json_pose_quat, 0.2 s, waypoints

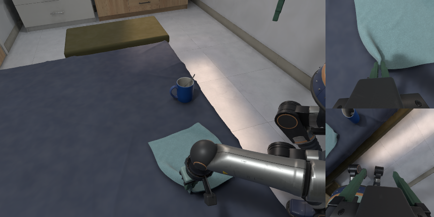R 358 -139 348, 1 0 -100, 0 -100 0, 80. L 434 500 22, 17 -12 -98, -66 -75 -2, 7. Camera 327 816 657, 38 -63 -68, -88 -48 -4
{"right": {"position": [0.358, -0.139, 0.348], "rotation": [0.001, 1.000, 0.000, 0.005], "gripper": 0.080}, "left": {"position": [0.434, 0.500, 0.022], "rotation": [0.025, 0.930, -0.352, 0.101], "gripper": 0.007}}

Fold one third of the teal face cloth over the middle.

{"left": {"position": [0.439, 0.494, 0.035], "rotation": [-0.015, 0.922, -0.385, 0.032], "gripper": 0.005}}
